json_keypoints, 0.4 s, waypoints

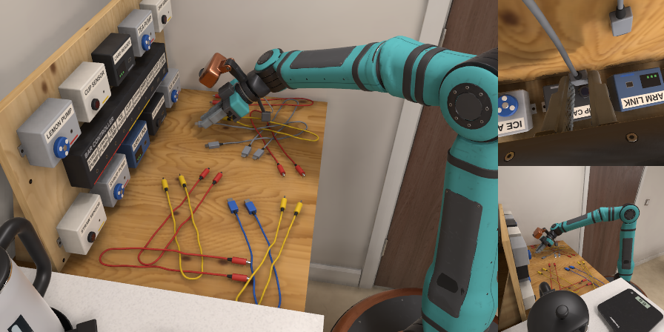R 490 -571 51, 79 -7 -60, 10 100 0, 16. Camera 555 428 738, -13 -75 -65, -98 18 -1
{"arm": {"points": [394.9, -562.0, 123.6, 488.5, -588.9, 51.1, 491.9, -553.0, 51.2]}}

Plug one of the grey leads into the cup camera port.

{"arm": {"points": [444.4, -575.0, 131.7, 531.8, -615.9, 59.7, 538.4, -597.1, 59.8]}}
